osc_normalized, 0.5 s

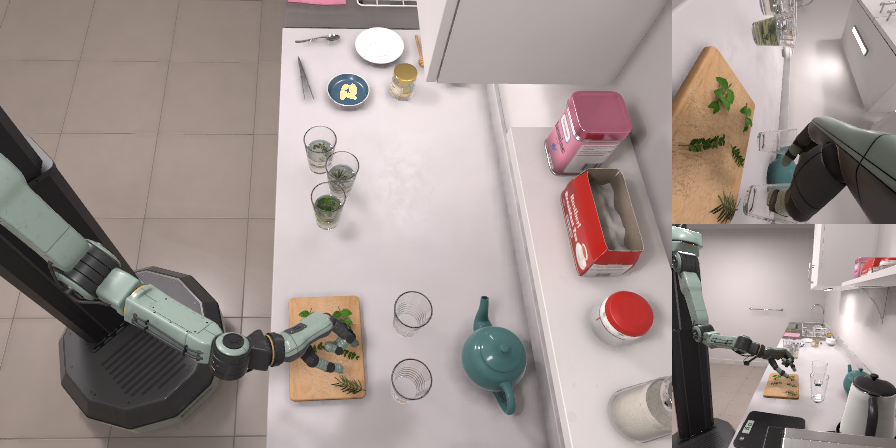R 672 300 105, 73 28 -62, -21 96 18, 24, tips 20 26 149, 20 86 150, 8 52 90, -13 48 80. Camera 847 41 1297, -30 35 -89, 72 70 3

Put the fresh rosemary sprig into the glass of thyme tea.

[0.195, -0.136, -0.204, -0.206, -0.210, 0.281, 0.58, 0.000, 0.000, 0.000, 0.000, 0.000, 0.000, 0.000, 0.000, 0.000, 0.000, 0.000, 0.000]
